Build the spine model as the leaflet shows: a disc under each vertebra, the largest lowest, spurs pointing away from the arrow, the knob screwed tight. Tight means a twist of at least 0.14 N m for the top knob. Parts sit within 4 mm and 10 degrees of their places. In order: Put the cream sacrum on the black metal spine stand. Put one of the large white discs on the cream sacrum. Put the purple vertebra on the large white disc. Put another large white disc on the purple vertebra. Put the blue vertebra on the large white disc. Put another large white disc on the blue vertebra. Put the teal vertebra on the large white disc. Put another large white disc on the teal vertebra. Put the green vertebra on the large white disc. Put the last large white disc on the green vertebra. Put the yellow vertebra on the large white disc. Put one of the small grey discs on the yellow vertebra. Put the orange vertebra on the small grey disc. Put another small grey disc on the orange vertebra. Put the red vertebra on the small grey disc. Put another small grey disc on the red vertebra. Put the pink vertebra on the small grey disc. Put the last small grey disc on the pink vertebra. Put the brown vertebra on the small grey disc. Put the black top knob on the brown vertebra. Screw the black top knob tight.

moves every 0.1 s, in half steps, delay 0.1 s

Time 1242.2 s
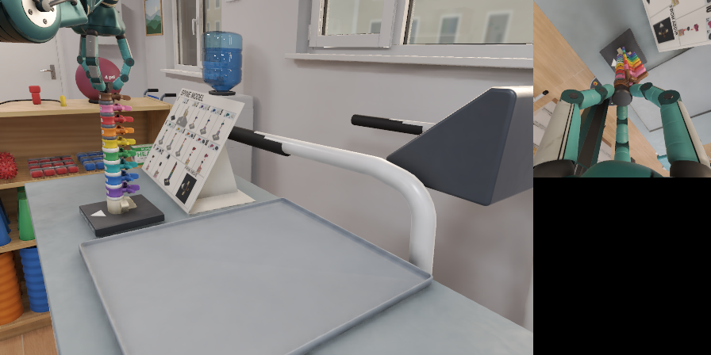C518 R420511443500600499589500454027t500478652i519511652m481511652e420483378

R500500500502530499500
R500500500502530499500
R500500500500532500500
R500500500500532500500
R500500500500530500500
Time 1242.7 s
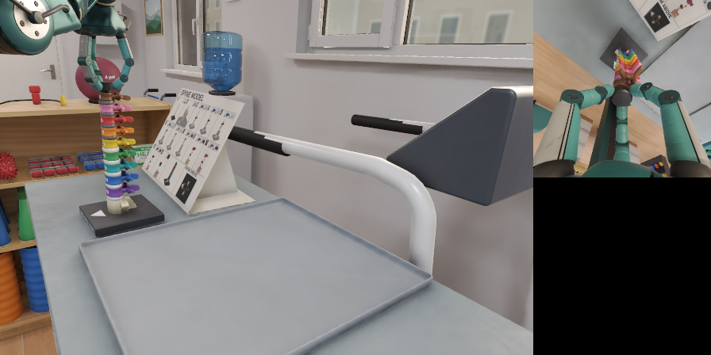C518 R420511443500600500572500431027t500478652i519511652m481511652e419487376

R500500500500530500500
R500500500500530500500
R500500500500532500500
R500500500500532500500
R500500500500530500500
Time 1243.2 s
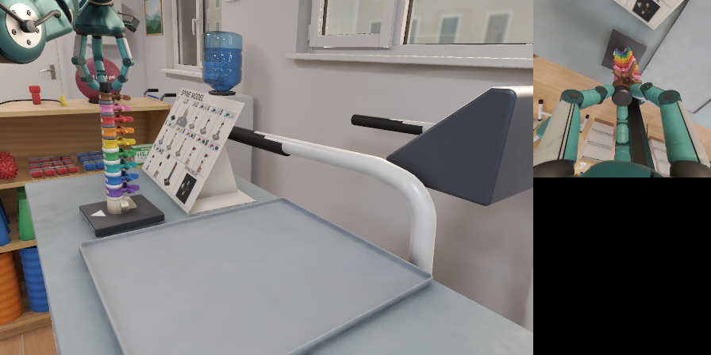C518 R420511443499600500550500413027t500478652i519511652m481511652e417490374

R500500500500530500500t500504498i495497498m505497498
R500500500499530498500
R500500500499530498500
R500500500500530500500
R500500500500530500500
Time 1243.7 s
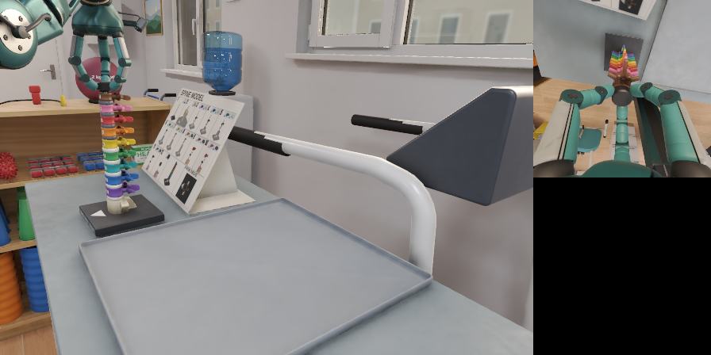C518 R420511443500600499525500403027t500478652i519511652m481511652e414491373

R500500500500522500500
R500500500500514500500
hold
hold
Rt500503499i496497498m504497498
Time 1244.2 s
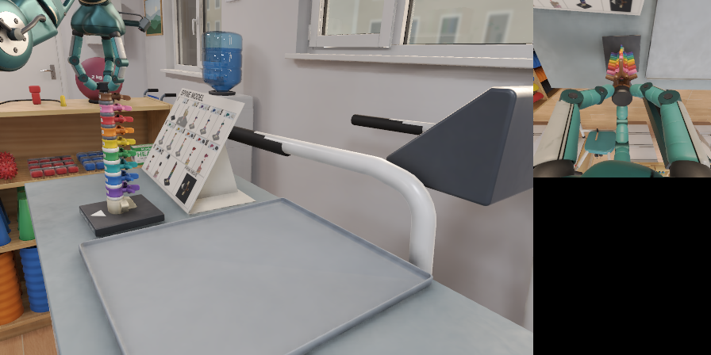C518 R420511443499600500511500401027t500478652i519511652m481511652e413492372

Rt500501500i499499500m501499500
R500500500500502500500t500499500i501500500m499500500
Rt500499500i501501500m499501500
Rt500498500i502501500m498501500
Rt500497500i502501500m498501500
Ri502501500m498501500
Ri502501500m497502500
Rt500499500i502501500
